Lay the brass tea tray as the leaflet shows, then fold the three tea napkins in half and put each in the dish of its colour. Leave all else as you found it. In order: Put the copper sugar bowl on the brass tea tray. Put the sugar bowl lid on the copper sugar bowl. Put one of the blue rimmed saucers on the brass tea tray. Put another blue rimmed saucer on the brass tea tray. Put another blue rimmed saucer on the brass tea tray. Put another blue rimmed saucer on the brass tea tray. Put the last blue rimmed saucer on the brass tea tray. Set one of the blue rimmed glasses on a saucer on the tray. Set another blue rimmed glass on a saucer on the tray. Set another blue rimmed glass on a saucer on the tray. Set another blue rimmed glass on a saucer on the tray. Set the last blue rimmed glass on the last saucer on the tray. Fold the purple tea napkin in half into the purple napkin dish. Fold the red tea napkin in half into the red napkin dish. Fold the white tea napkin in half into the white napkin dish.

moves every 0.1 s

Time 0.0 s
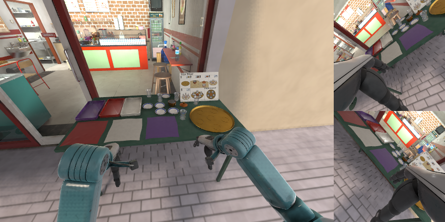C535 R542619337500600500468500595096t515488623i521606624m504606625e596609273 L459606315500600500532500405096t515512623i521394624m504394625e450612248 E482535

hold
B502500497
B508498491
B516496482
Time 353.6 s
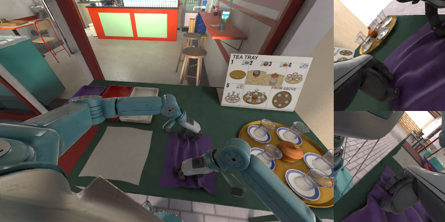C546 R525632292500600500400500509025t515528624i521567625m504569625e594599239 L530632335499600500400499509023t515472624i521435625m504433625e437576327 E528546

Rt503532489i499480494m500490497 Lt501487497i500506499m500503499
Rt503524491 Lt500493498i500504499
Rt501509497i500493498m500495499 Lt500500501i500502499m500501500
Rt500501500i500497500m500500501 Lt500504502i500501500
Rt500498502i500499501m500502502 Lm500499501
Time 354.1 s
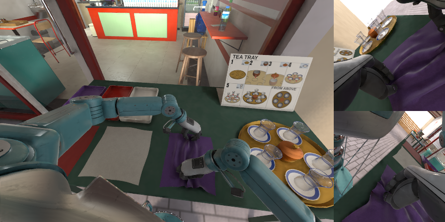C546 R525633291500600500400500509000t516544620i521557623m504561623e594599239 L531633335500600500400500509014t516465623i521436624m504435624e437577326 E528546

Rt499496502i500500501 Lt500503501i500500501
Rt500496502i500501501
Rt500496502 Lm500500501
Rt500496502i500502501 Li500501500m500501500
Rm500501501
Rt500499501i500501501m500500501
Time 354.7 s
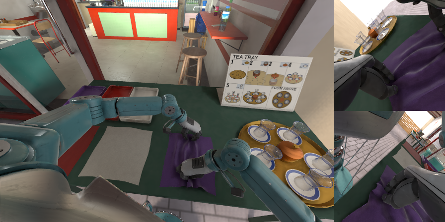C546 R525633291500600500400500509004t516540623i520557624m504562624e594599239 L531632335500600500400500509016t516467624i521436625m504435625e437576326 E528546

Rt500502499i500499500m500498500 Lt500501500
R500501500t500505498i500497499m500497500 Lt499499500i500502500m500503500
Rt501514495i500491497m500494499 Li500504500m500504500
Rt502520491i500486494m500492497 Lt500497500m500504500
Rt503522489i499484493m500492496 L498503500t500497500i500505500m500504500
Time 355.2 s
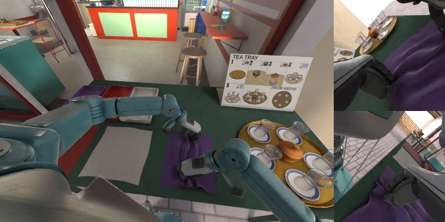C546 R525633291500600500400500509000t516543622i521556624m504557623e594599239 L531632335500600500400500509013t515466624i521437626m504439625e437576326 E528546

Rt503523489i499483493m501493497 Lt500497500i500500499m500504500
Rt502523488 Lt500497500m500504500
Rt503523488i499482492 Lt500497500i500500499m500505500
Rt502524488i498482492m500494498 Lt500497500i500499500m500505500
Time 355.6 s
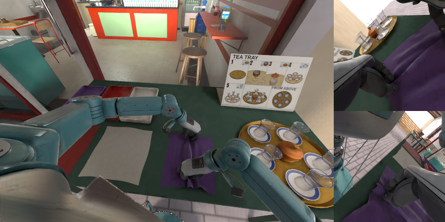C546 R525633291500600500400500509000t515544622i519556624m505555623e594599239 L531632335500600500400500509008t515462624i521437625m504442625e437576326 E528546

Lt500497500m499500500
R500499500 L498500500t500497501m500499500
R500496500i503481492 L498497500t500496500
R500492500m501494498 L499493500t500496500
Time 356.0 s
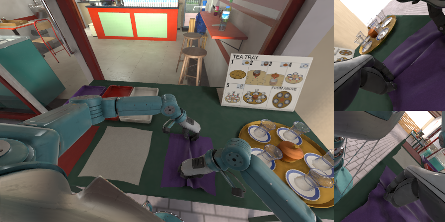C546 R525632291500600500400500509000t514544622i517556624m504555623e594599239 L530632334499600500400499509005t515459625i521436625m504442625e437576326 E528546

R500489500 L501489500t500494500
R500487500 L501487500
R500485500t505525487i503481491m500494497 L500485500t500496500
R500482500 L500483500t500492497i500506499m500505499
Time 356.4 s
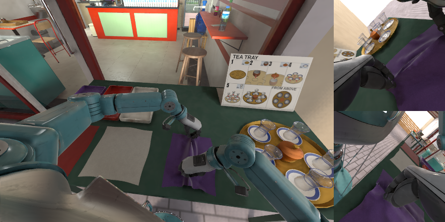C546 R525626291500600500400500509000t514544622i517556624m504554623e594598241 L530626334499600500400499509000t515454625i521436625m504442625e436574327 E528546

R500481500 L500481500t502481492i500514496m500509497
R500481500 L500480501t503471485i499520493m501513495
R499483500 L500482500t504468483i499520492m501513494
R500490500 L500490500
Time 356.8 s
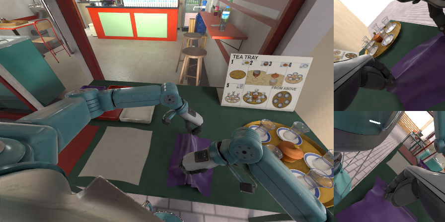C546 R525619291500600500400500509000t514544622i517556624m504554623e595595243 L530618334499600500400499509000t515453624i521439625m505444626e436571329 E528546

R500496500
Lt504468484
L500500500
hold
R500497501 L500497500i499520492
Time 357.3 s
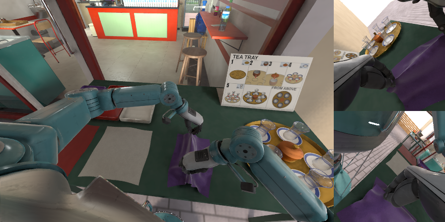C546 R525618291500600500400500509000t514544622i517556624m504554623e595595244 L530618335499600500400499509000t515452624i521439625m505444626e436571329 E528546

R500493501 L500493500501500500500m500513494
R500489500501500500500 L500489500
R500486500502500500500 L500486499501500500500
R501484500502500500500 L500484499502500499500
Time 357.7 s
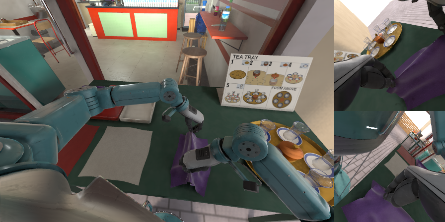C546 R525614291500600502400500509000t514544622i517556624m504554623e596594245 L530614334499600501400499509000t515453624i520439625m504444626e436569329 E528546

R500482501502500500500 L500482500503500499500
R500482501503500500500 L499481501503500499500
R500481501504500500500 L499481501504500500500
R500481502505500499500 L499481501505500500500
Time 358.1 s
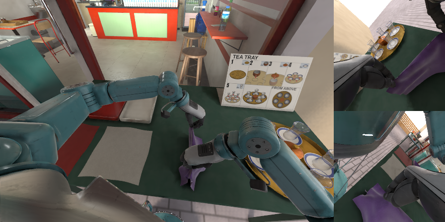C546 R525606292500600506400499509000t514544622i517556624m504554623e596591248 L530606335500600506400500508000t515453624i520439625m504445626e435566330 E528546

R498482503506500499500 L499482502506500500500e498488504
R497484505507500499500 L498484504507500499500
R496487506507500500500 L496487506507500499500
R495490508507500500500 L495490508507500499500
